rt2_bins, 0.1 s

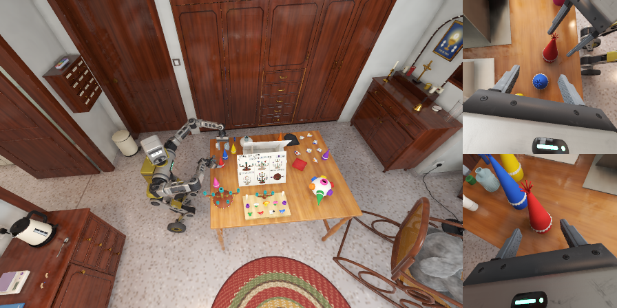R 464 166 67, 55 47 -69, 65 -76 0, 78. L 520 277 154, 6 -54 -84, -97 16 -17, 78. Base. Camera 685 -929 1517, -5 64 -77, 100 3 -4

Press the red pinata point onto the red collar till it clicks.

0 128 128 128 128 128 128 74 127 135 120 125 135 140 74 128 128 128
